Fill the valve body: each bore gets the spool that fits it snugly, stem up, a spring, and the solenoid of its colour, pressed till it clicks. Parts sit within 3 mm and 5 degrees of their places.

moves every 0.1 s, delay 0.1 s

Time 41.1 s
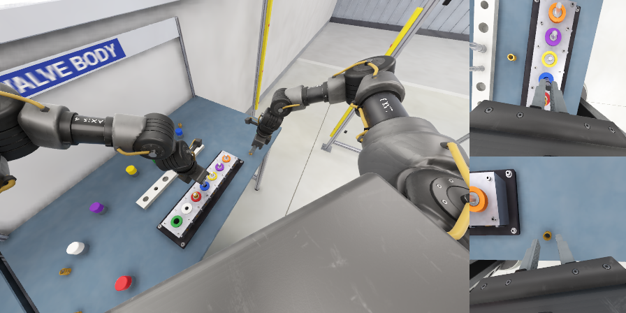C553 R522659382474596509533500595033e589558357 L469640329516596523583500444011e406544299

R495518500 L499514499
R495516501 L500514500
R496513501 L500513500
R497508501500501500467 L499514500
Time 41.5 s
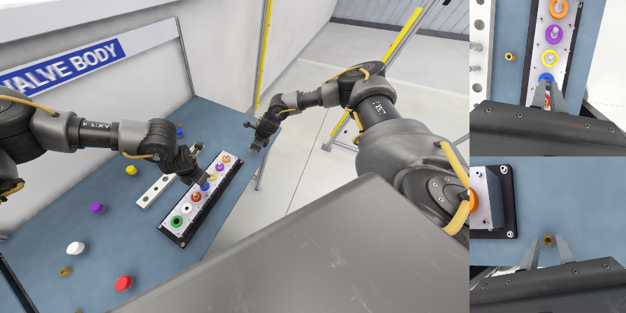C553 R521665382474596509532500595033e586562358 L469645328515596523583500444011e406547299

L499514499
R499500500500500500500 L499514499e502508501
R500500500 L499513500
L499512500
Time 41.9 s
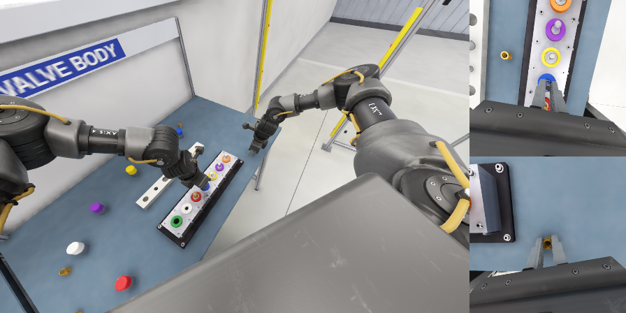C553 R520667382474596509533500594017e585564358 L469650328516596523583500444011e407552300

L499508499
hold
hold
L499500500500500500516
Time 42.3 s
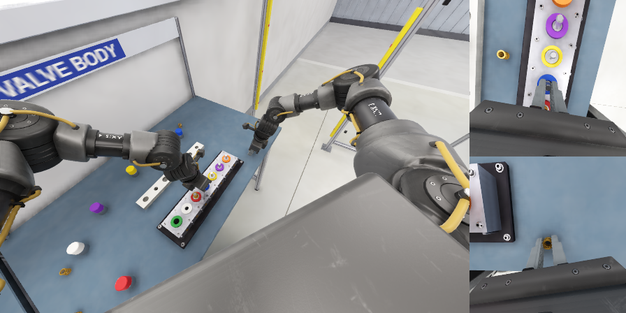C553 R520667382474596509533500594017e585564358 L469654328515596523583500444011e407554300

hold
hold
hold
hold
hold
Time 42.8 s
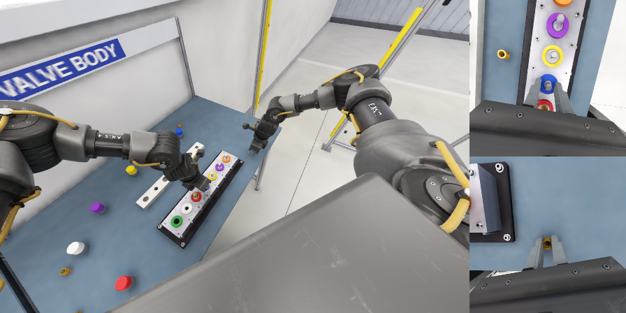C553 R520667382474596509533500594017e585564358 L468654329515596523583500444027e407554300

R500498499 L501498500
R500487499 L500488500
R498475499 L498477501
R492466496 L488470511
R483465490 L477471522
